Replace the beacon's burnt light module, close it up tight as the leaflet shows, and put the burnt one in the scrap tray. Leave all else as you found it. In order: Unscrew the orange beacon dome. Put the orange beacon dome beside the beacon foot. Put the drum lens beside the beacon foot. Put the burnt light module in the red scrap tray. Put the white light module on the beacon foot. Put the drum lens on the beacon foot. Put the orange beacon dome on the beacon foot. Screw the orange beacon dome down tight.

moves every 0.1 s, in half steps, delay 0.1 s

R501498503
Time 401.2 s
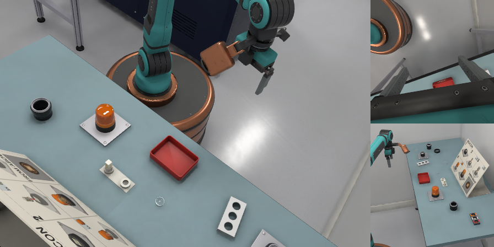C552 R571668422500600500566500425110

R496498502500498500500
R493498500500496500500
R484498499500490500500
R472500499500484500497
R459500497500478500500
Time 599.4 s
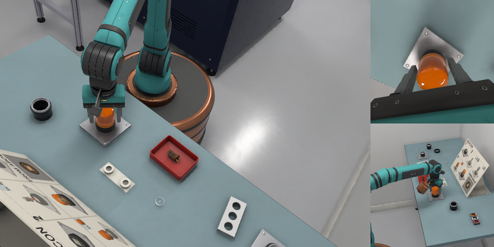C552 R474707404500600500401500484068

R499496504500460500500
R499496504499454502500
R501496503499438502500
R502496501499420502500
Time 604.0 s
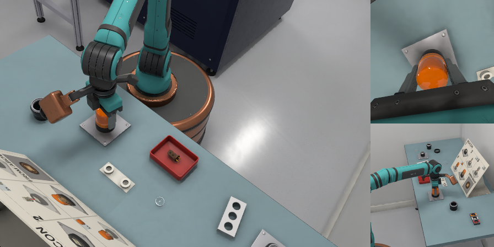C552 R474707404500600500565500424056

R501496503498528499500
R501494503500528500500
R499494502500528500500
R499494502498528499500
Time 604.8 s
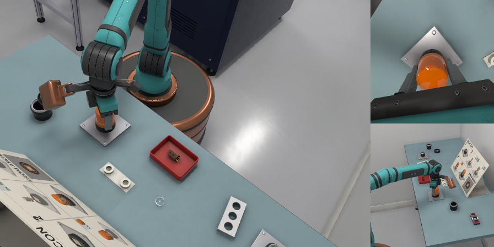C552 R474707404500600500537500407056

R500496500498528499500
R502496501498528499500
R502496501498528499500
R502496501497528501500
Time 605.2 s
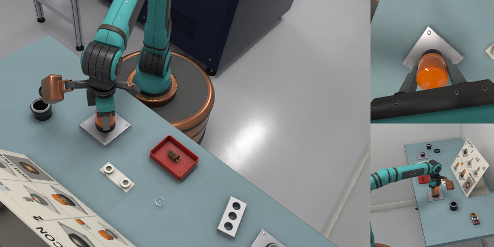C552 R474707404500600500522500402056

R499496502497528501500
R501496503498528499500
R501496503498528499500
R501496503498528499500
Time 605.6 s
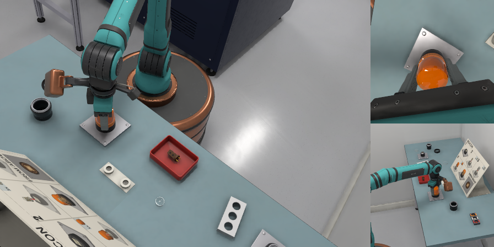C552 R474707404500600500506500400056

R502496501498528499500
R502496501498528499500
R501496503498528499500
R501496503498528499500
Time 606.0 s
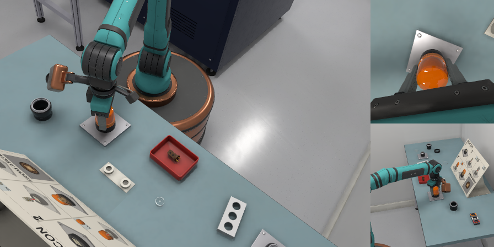C552 R474707404500600500490500400056

R501496503498528499500
R502496501498528499500
R503496502497528501500
R503494502497528501500
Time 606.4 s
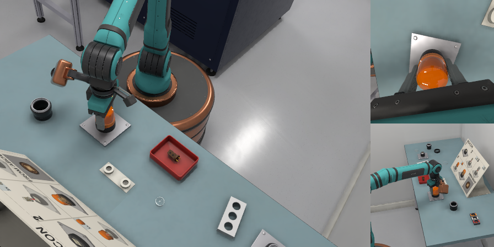C552 R474707404500600500474500403056

R502494501498528499500
R502496501498528499500
R501496503498528499500
R501496503498528499500
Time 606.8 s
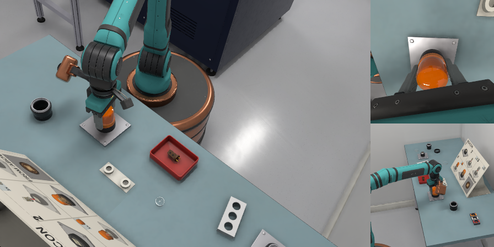C552 R474707404500600500459500409056

R501496503498528499500
R501496503497528501500
R501496503497528501500
R501496503497528501500
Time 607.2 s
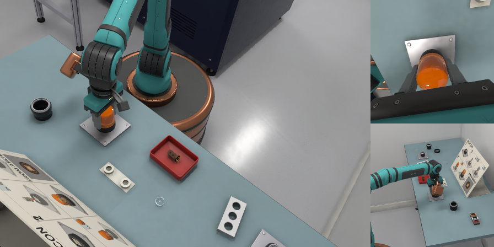C552 R474707404500600500446500416056

R502496501497528501500
R502496501497522501500
R502496501497518501500
R502496501497514501500
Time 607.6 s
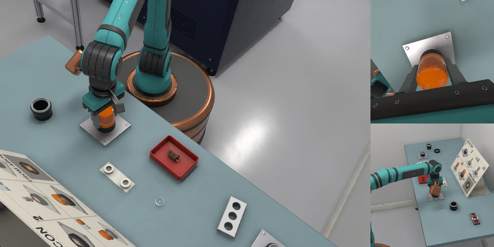C552 R474707404500600500434500425056

R501494503497512501500
R501498503500500500500
hold
hold
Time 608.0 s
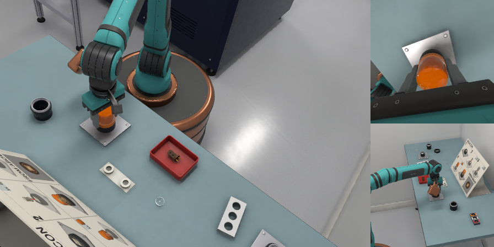C552 R474707404500600500430500429056

hold
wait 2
R501498503500502500500
R501498503500506500500
hold
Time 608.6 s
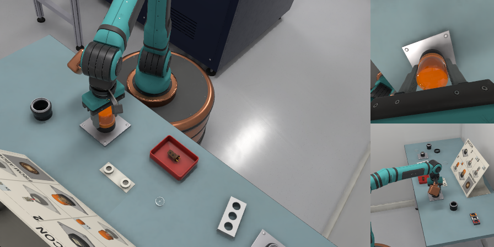C552 R474707404500600500430500428056

hold
hold
hold
R501498503500506500500
R501498503500510500500
